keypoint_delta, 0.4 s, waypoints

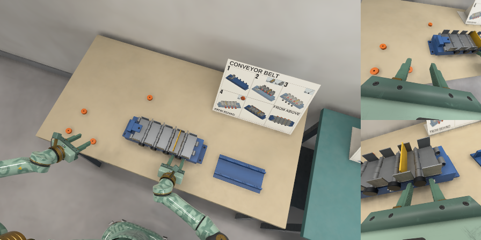R -17 1175 272, 28 54 79, 94 0 -34, 42. L -437 1064 336, 46 64 62, 80 0 -60, 48. Base. Camera 1219, 0 93 38, 100 0 0

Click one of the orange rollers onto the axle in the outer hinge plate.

R496493488500499501500499501 L514580524472501534456501507 B500500500
